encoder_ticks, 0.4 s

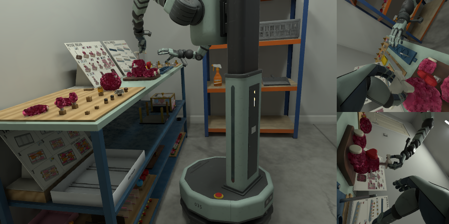R joints 77 39 40 56 -70 -19 -108, 631 -195 899, 81 46 -37, -10 73 67, 81, tips 13 -11 103, 18 89 104, 3 90 105, -11 90 102. L joints 129 -4 18 81 -8 -14 -49, 616 10 960, 20 11 -97, -51 86 -1, 35, tips 13 -15 104, 20 -62 105, 5 -62 105, -8 -36 47. Torso joints 707. Base. Camera -676 1108 1026, 67 -68 -28, -72 -69 -7
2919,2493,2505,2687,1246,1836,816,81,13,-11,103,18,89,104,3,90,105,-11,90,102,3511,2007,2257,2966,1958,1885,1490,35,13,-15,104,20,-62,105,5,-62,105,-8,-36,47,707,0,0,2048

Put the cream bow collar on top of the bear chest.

2919,2493,2505,2686,1246,1836,816,81,13,-10,103,18,89,104,3,90,105,-11,90,102,3498,2007,2254,2963,1956,1894,1486,20,14,-32,100,19,-53,103,5,-53,102,-8,-35,47,707,0,0,2048
